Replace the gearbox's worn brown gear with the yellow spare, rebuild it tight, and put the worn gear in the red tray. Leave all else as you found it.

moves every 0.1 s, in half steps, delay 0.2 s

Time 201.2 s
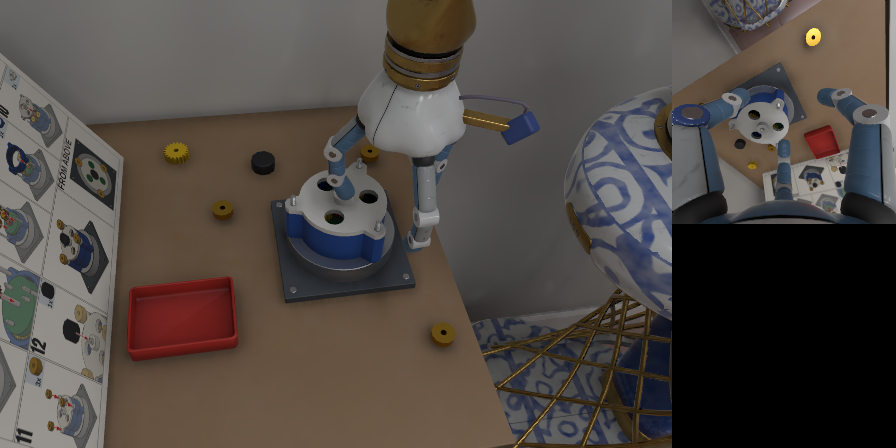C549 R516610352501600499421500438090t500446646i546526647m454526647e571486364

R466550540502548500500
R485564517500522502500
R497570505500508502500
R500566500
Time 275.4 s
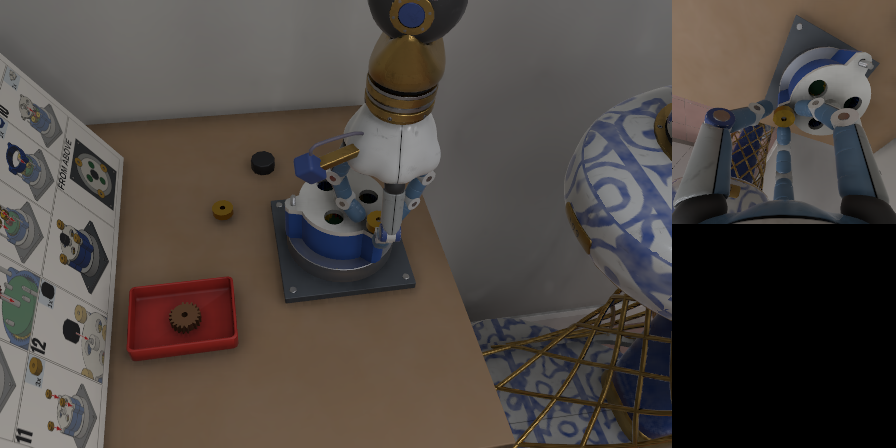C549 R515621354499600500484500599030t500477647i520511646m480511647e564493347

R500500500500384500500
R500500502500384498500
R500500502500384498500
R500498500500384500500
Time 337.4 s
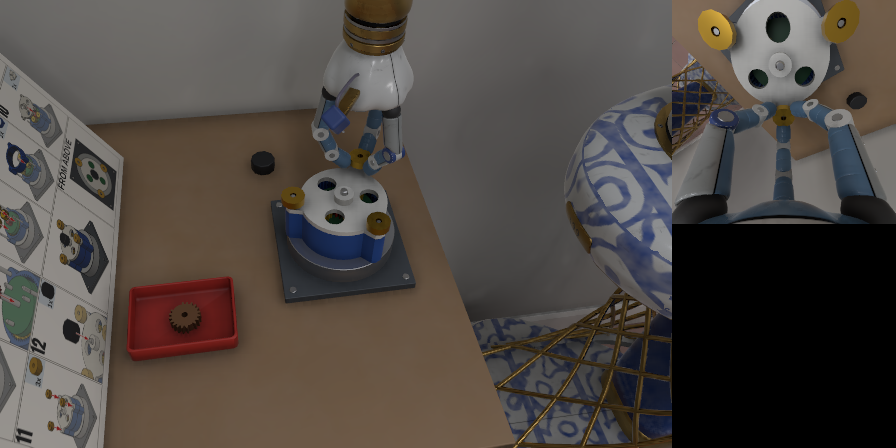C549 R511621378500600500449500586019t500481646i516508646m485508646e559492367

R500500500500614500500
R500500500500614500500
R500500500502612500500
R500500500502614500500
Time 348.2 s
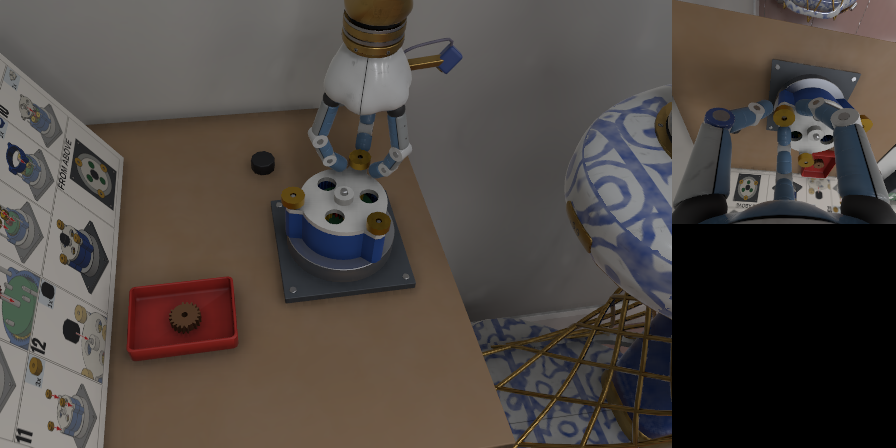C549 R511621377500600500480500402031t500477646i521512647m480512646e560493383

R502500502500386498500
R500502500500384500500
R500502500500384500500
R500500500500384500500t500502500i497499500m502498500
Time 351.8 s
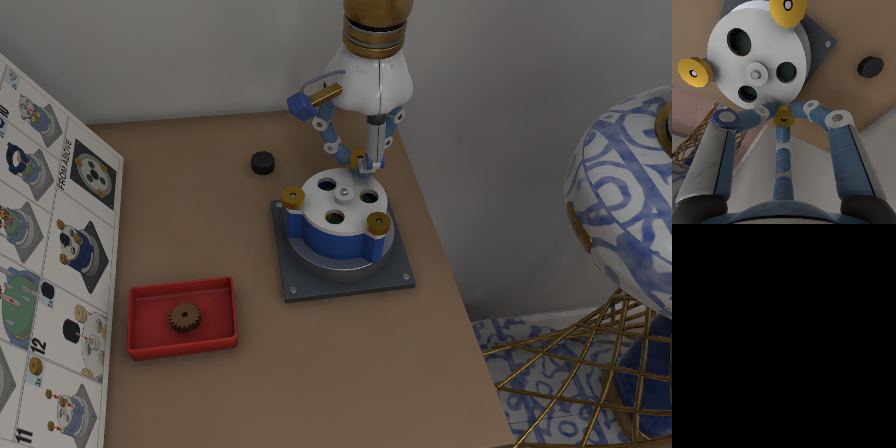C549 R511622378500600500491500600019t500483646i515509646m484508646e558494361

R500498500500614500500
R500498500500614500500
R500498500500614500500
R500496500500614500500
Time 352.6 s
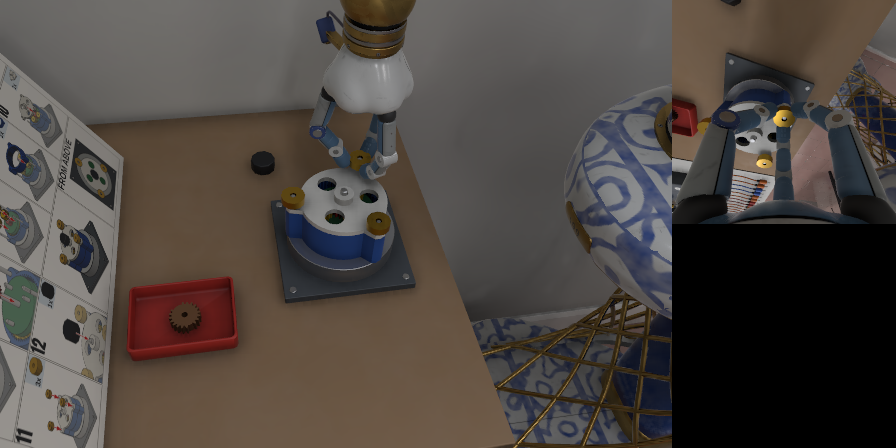C549 R511622378500600499600500499019t500483646i515509646m484508646e556499345

R500498500500522500500t500499500i500501500m499500500
R500498502500460500500t500499500i500501500m499500500
R500498502500408500500t500498499i501501499m498501499
R500498500500388500500i502500499m499501499
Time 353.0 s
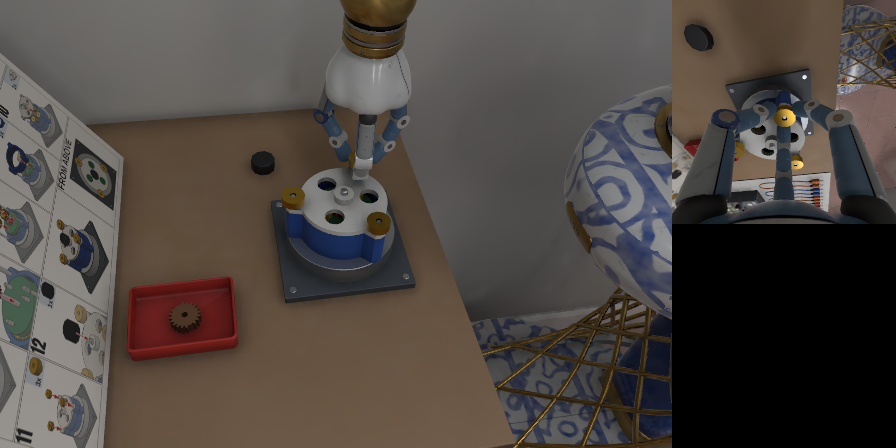C549 R511621378500600500588500453022t500481647i517510647m483509646e556502339

R500500500500384500500t500497500i503500500m498502500
R500500500500384500500t500498500i502501500
R500498500500384500500i502501500
R500498500500384502500t500499500
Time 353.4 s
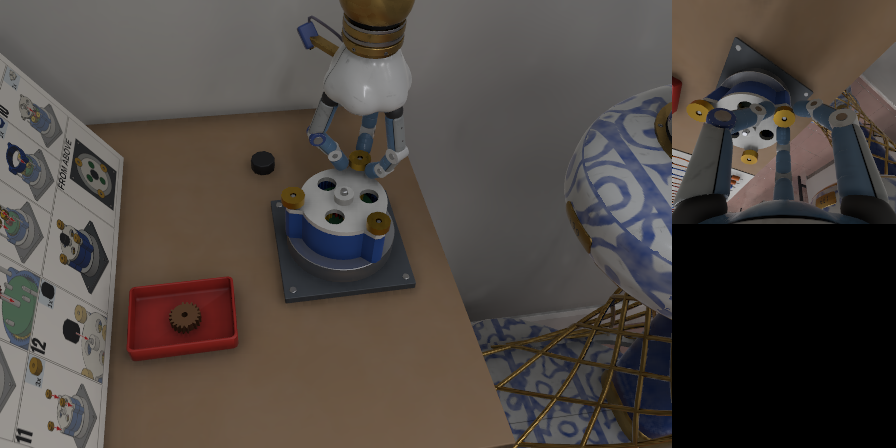C549 R511621378500600500593500536027t500479646i519511646m481510646e556498347

R500500500500384500500m500501500
R502500500500386500500
R500498500500384500500
R500498502500384500500t500499500m499501500
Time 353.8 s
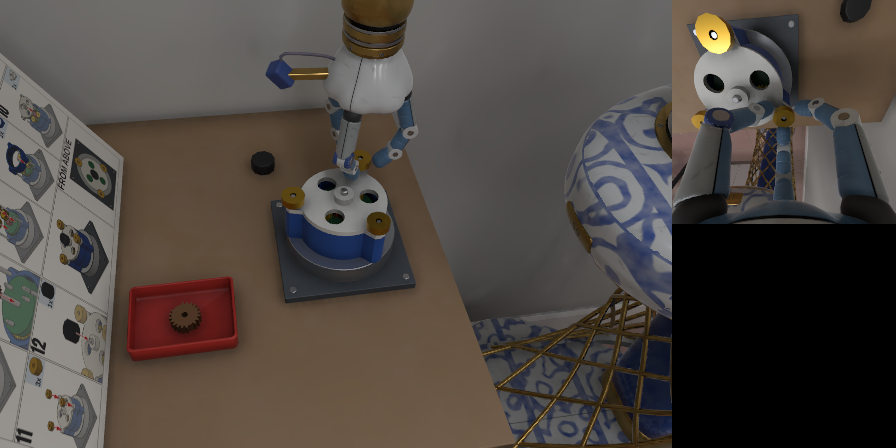C549 R511621378500600500530499595029t500478646i520511646m480511646e557495355

R500500500500384500500
R500500500500386500500
R500500500500386498500
R500500500500386498500
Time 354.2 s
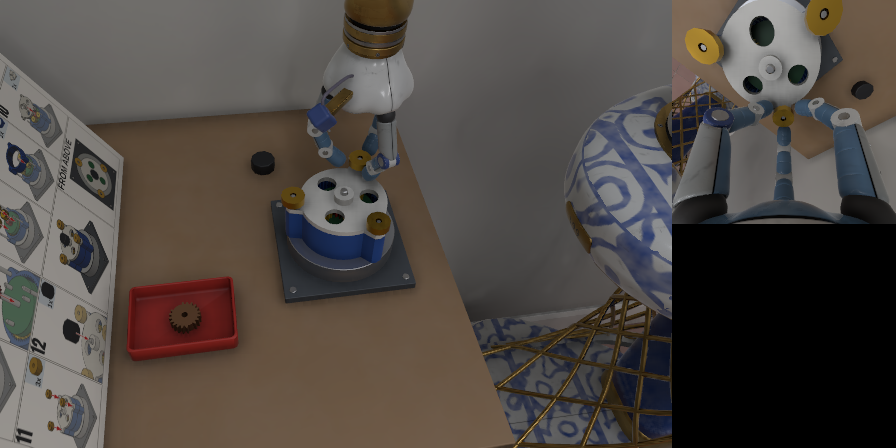C549 R511621377500600500444499583030t500477646i520511646m480512646e559493363

R500500500500384500500
R500498500500384500500
R500498500500386498500
R500500500500384498500
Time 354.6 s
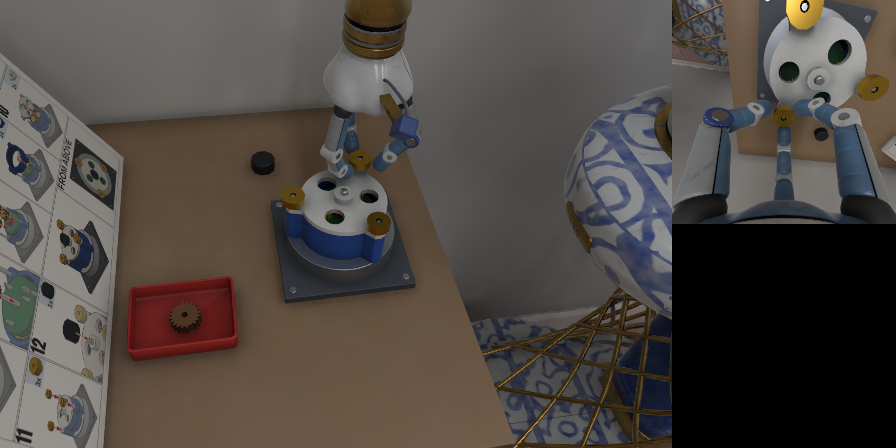C549 R511621377500600500402500520031t500477646i520511646m479512646e559492370

R500500500500386500500
R500500500500386500500
R502500500500384498500
R500500500500384498500
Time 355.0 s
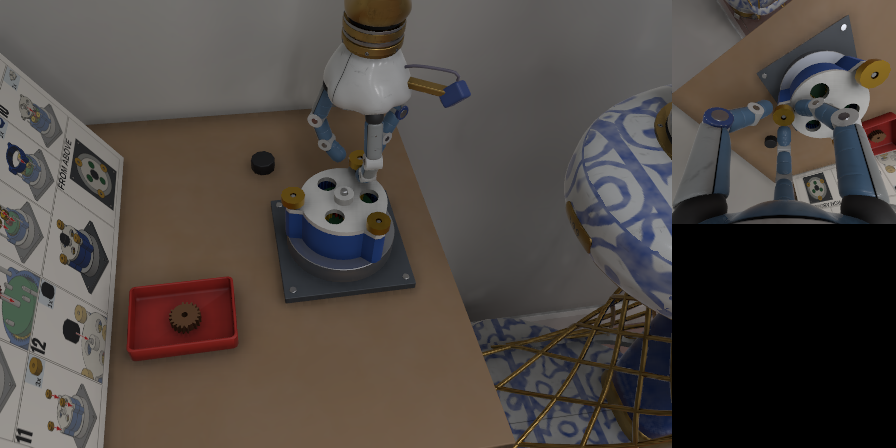C549 R511621377500600500423500436031t500477646i520511646m479512646e560493378

R500500500500386500500
R500500500500384500500
R502500500500384500500
R500502500500384500500
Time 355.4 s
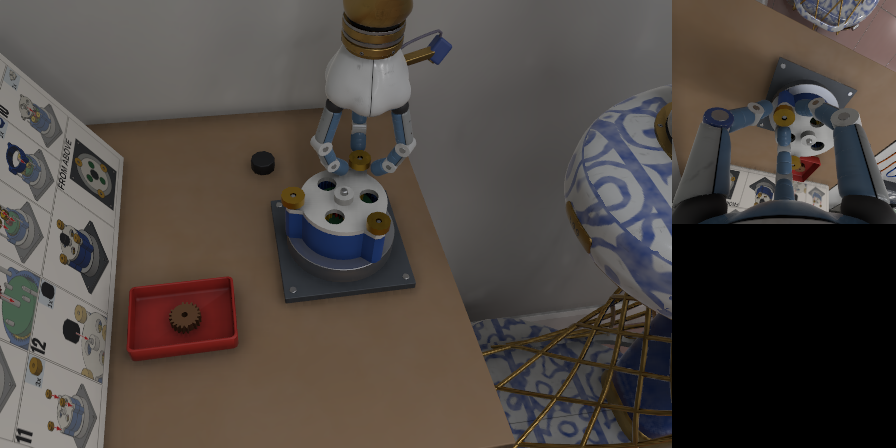C549 R511621377500600500513500401031t500477646i520511646m479512646e560494385

R500502500500386498500
R500500500500386498500
R500500500500384500500t500501500i498499500m501499500
R502500500500384500500t500503500i496498500m503498500
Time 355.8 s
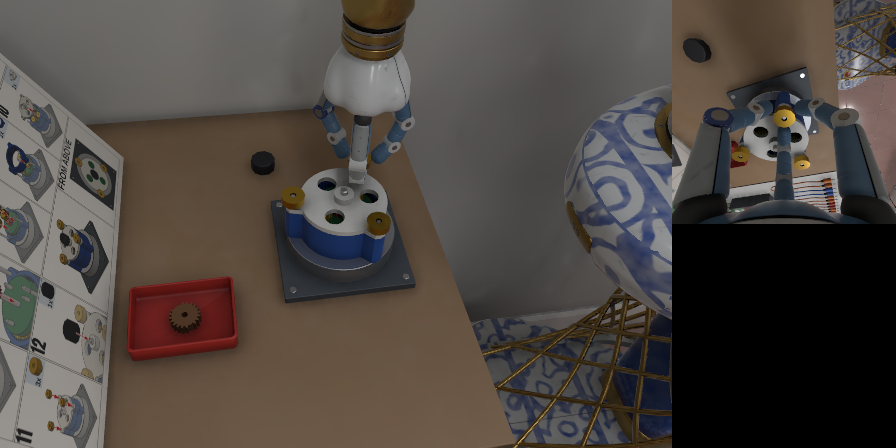C549 R511621377500600500579500439031t500477646i520511646m479512646e561496393

R502500500500394498500
R500500502500434498500t500503500i496498500m503498500
Rt500503500i496498500m504498500
Rt500503500i496498500
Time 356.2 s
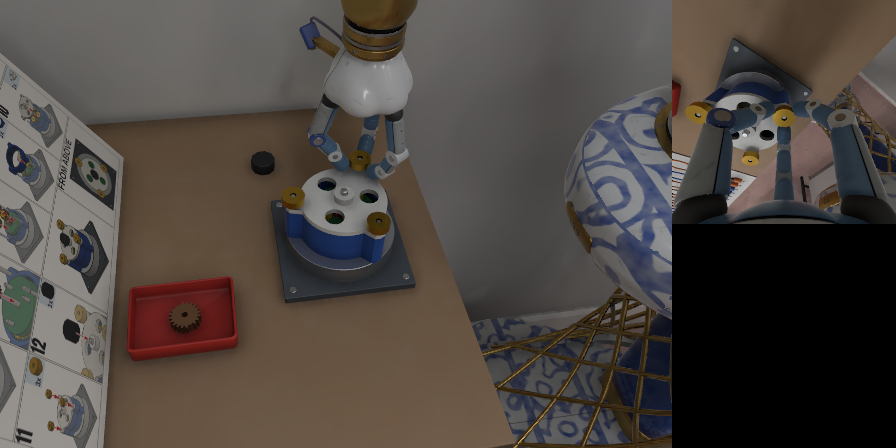C549 R511621377500600500598500522025t500479646i517510646m482511646e562499402

Rt500499500i499499499m501500499
Rt500505498i491495495m508495496
Rt500511494i484490490m516491491
Rt500515493i480488488m520489489
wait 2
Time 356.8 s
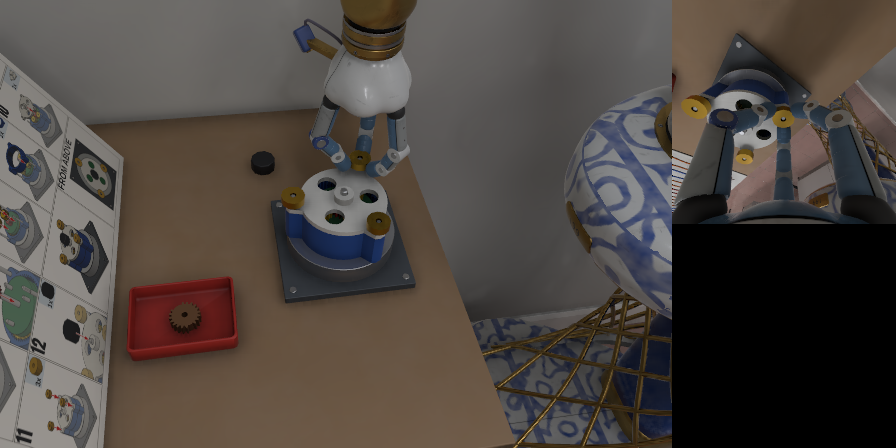C549 R511621377500600500595500531020t500482645i514509646m484509646e562500403

R500500498500546502500
R500498498500592502500m518489489
R500498500500608502500
R498498500500610502500
R498498500500608500500
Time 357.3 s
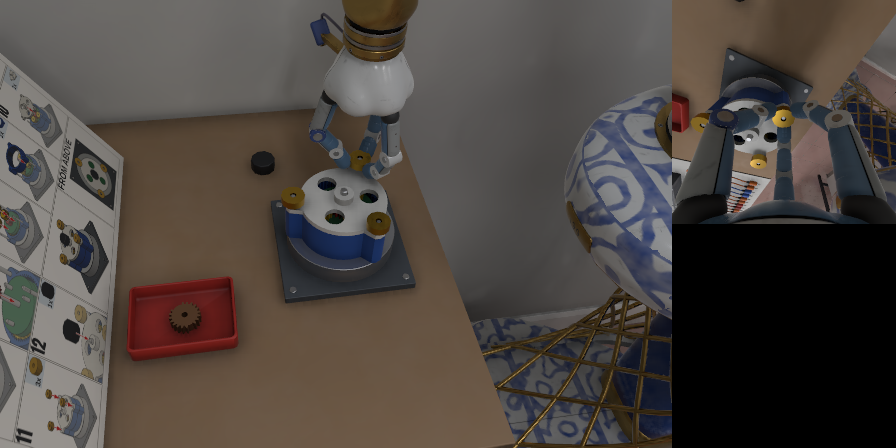C549 R511621377500600500600500497019t500482645i515508646m485509646e561498399

R498498500500608500500
R498498500500608502500
R500498500500608502500
R500498500500608500500
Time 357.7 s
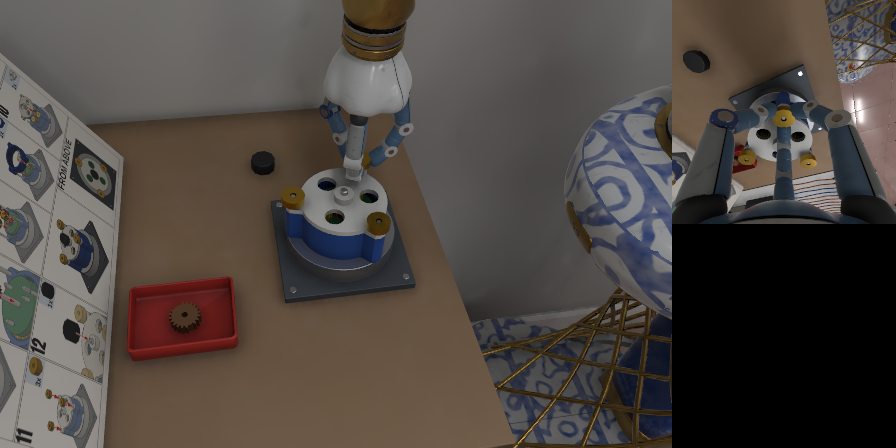C549 R511621377500600500572500430019t500482645i515508646m485509646e561495391

R500498500500610500500
R500498500500608500500
R500498500500608500500
R500498500500608502500
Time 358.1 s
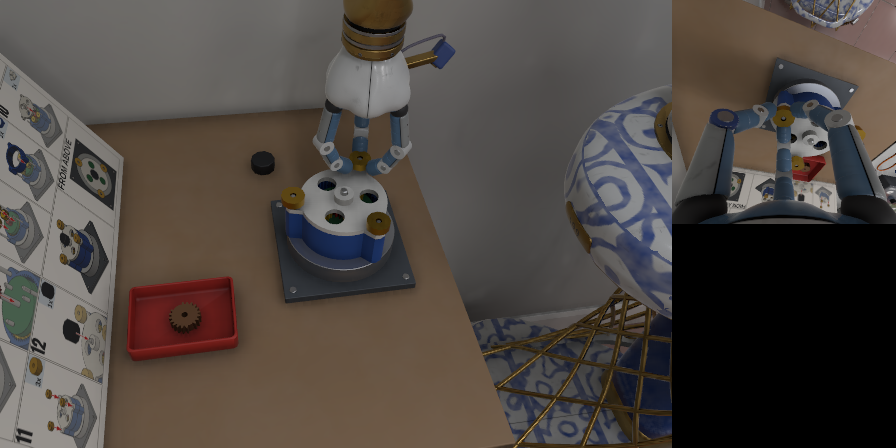C549 R511622377500600500496500400019t500482646i515508646m485509646e560493384

R500498500500608502500
R500498500500608500500
R500498500500608500500
R500498500500608500500
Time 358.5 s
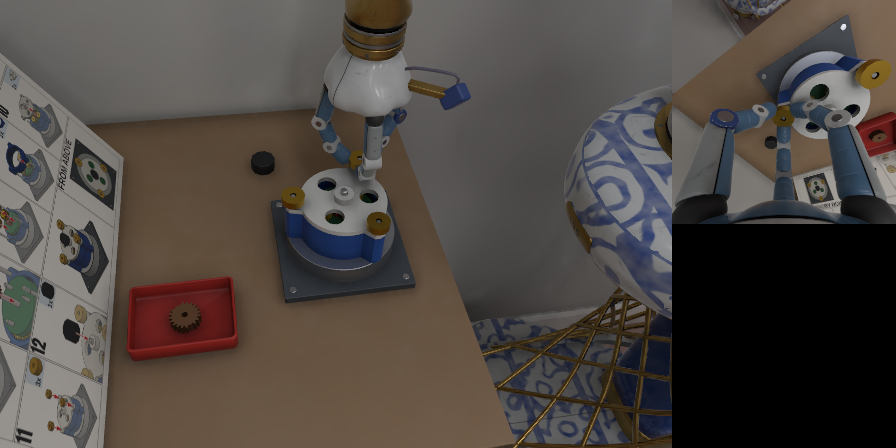C549 R511622377500600500417500445019t500482646i515508646m484508646e560493377

R500498500500608500500
R500498500500608500500
R502496500500604500500
R502496500500586500500
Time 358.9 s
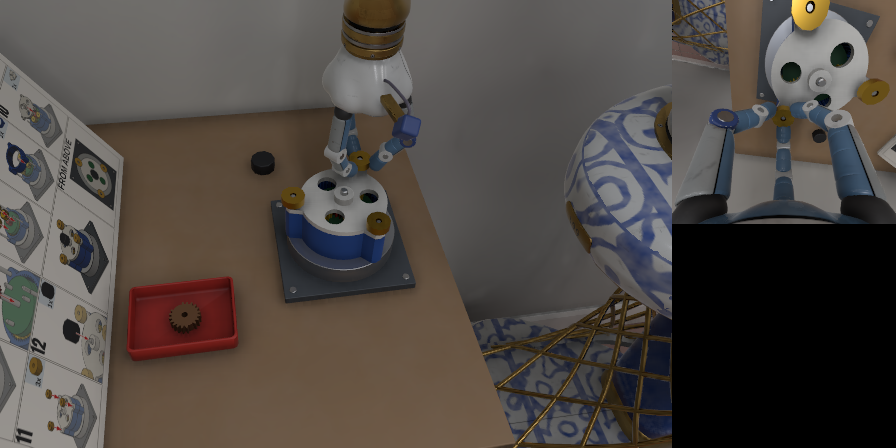C549 R511622377500600500403500526019t500482646i514508646m484508646e559493370

R500498498500568500500
R500498498500558500500
R500496498500556502500
R500496498500558502500
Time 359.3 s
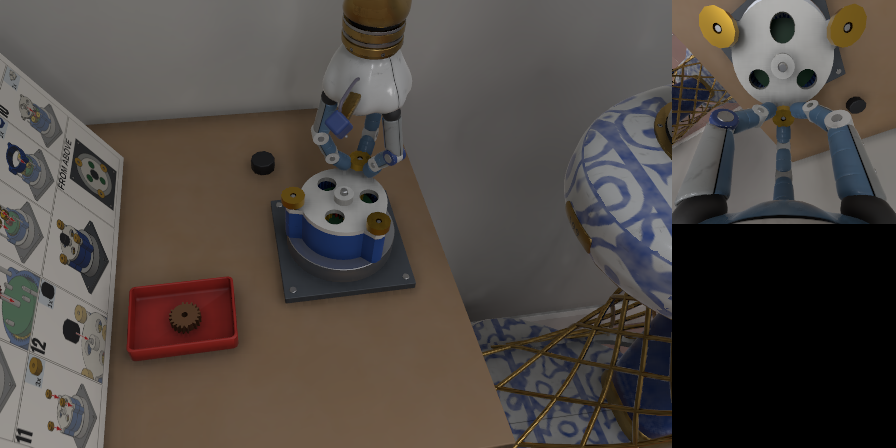C549 R511622378500600500441501581019t500482646i514508646m484508646e558493365

R500498498500558500500
R500498498500556500500
R500496498500556500500
R500496500500558500500
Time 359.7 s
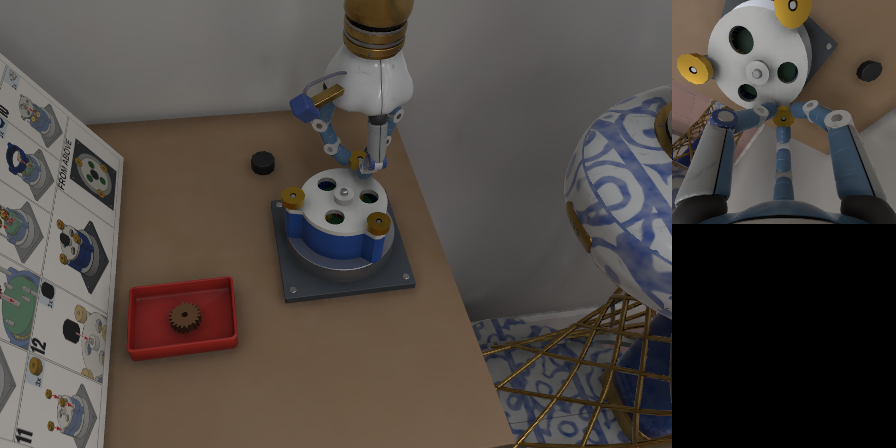C549 R511622378500600500482500598019t500482646i515508646m484508646e558494361

R500498500500558500500
R500498498500556500500
R500496498500558500500i480490488m517490490
R500498500500558500500
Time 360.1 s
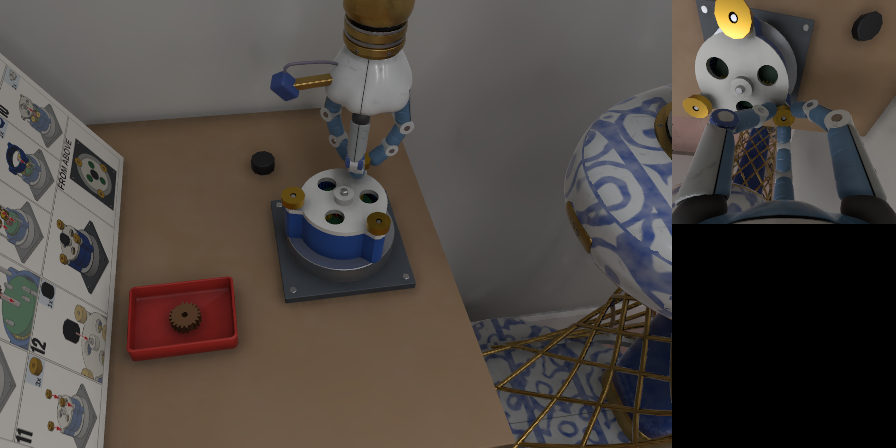C549 R511622378500600500526500597019t500482646i515508646m485509646e558494357

R500498500500556500500
R500496500500558500500i478491487m516488490
R500498500500558500500
R500498500500558500500t500511495i480495490m511487493
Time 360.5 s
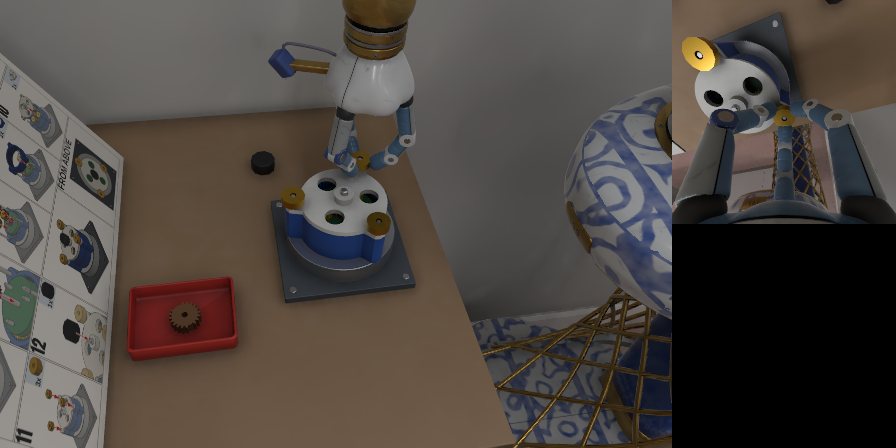C549 R511622377500600500565500576019t500482646i516507646m486510646e557496353

R502496500500558500500t501512494i478497489m512484491
R502498500500558500500t501513494i477498489m512482490
R502498498500556498500t501513493i476499488m512481489
R502498498500558498500t501513493i476500488m512480489
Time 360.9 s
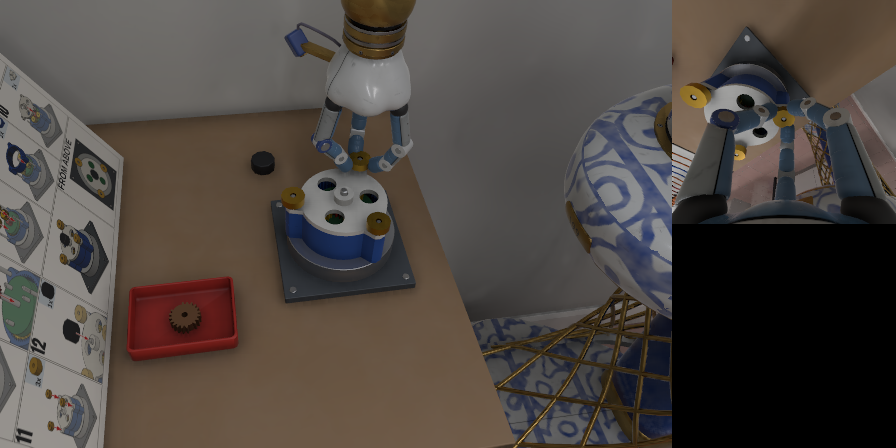C549 R511622378500600500592500540018t500483645i516504646m487513646e557497348

R502498498500558500500
R502498498500558500500t501512494i475501488m511479489
R502498498500556500500
R502498498500542500500t501512494i474503488m510477489
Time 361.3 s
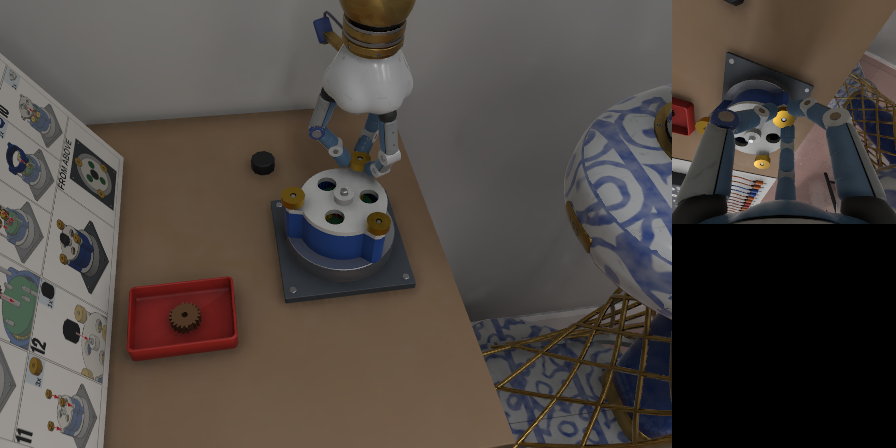C549 R511622378500600500600500502018t500483645i516503646m487513646e556499344

R502498498500528500500t501512494i474505488
R502498498500522500500
R500500500500498500500t501512494i473505488m509475489
hold
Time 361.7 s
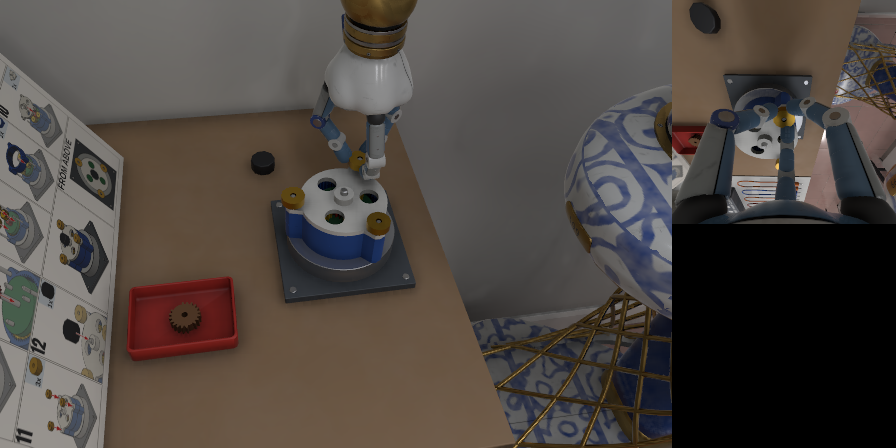C549 R511622378500600500594500465018t500483645i516503646m487513646e556501340

hold
hold
hold
R500500500500500500500
Rt501512494i474505488m511476488
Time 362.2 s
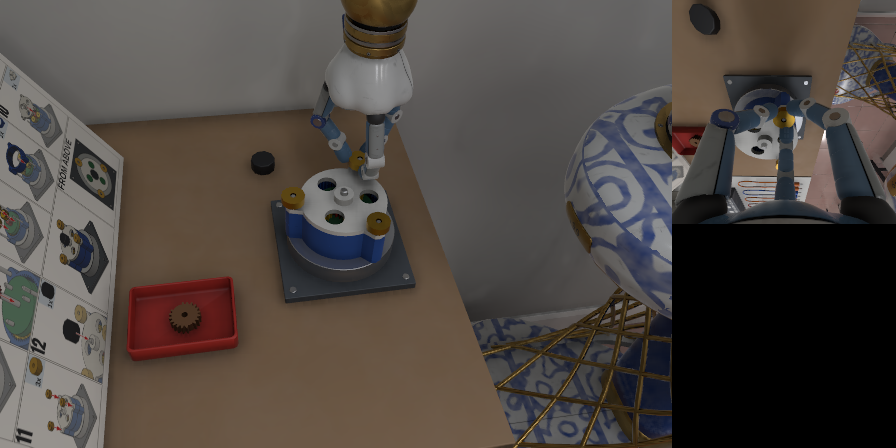C549 R511622378500600500594500467018t500483645i515503645m485512646e556501341

Rt501512494
Rt501512494
R500500500500500500500t501512494
Rt501512494
Rt501512494m512476488
Rt501512494
Rt501512494
Rt501507497i487498494m507486494
R500498498500504500500t500501500i499500500m501499500
R500488498t500499500i501501500m499500500
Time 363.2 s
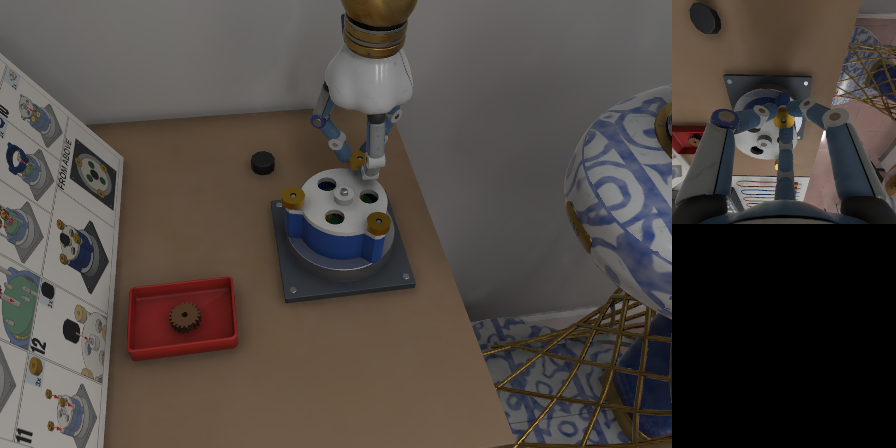C549 R511622378500600500595500468018t500483645i515503645m485512646e556501341

R500468500500498500500t500499500i500502500m498500500
R489456508500488500500t500501499i498501499m500499499
R467462522500472498500t500497500i503504500m498500500
R441480537500456498500t500490501i508508501m492503501
